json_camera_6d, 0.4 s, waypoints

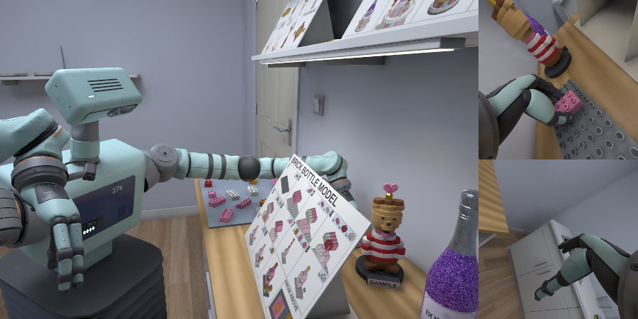R -224 141 377, 2 100 -3, 69 -3 -73, 81, tips 13 -10 103, 18 89 104, 3 89 105. L 328 212 917, -2 97 24, -41 -23 88, 27, tips 13 -17 105, 18 -57 106, 4 -58 105. Base. Camera 504, -2 -96 -29
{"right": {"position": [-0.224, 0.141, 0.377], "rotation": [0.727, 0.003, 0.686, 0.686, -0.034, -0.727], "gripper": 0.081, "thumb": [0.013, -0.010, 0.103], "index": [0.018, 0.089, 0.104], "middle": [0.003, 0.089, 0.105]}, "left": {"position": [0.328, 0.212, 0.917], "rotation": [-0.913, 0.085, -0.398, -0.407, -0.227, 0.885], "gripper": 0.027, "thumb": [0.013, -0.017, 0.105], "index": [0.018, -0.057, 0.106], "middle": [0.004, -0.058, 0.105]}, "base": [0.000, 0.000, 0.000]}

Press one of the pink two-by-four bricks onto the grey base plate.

{"right": {"position": [-0.224, 0.141, 0.377], "rotation": [0.727, 0.003, 0.686, 0.686, -0.033, -0.727], "gripper": 0.081, "thumb": [0.013, -0.010, 0.103], "index": [0.018, 0.089, 0.104], "middle": [0.003, 0.089, 0.105]}, "left": {"position": [0.328, 0.216, 0.918], "rotation": [-0.913, 0.084, -0.398, -0.407, -0.228, 0.885], "gripper": 0.012, "thumb": [0.013, -0.022, 0.105], "index": [0.018, -0.055, 0.105], "middle": [0.004, -0.056, 0.104]}, "base": [0.000, 0.000, 0.000]}
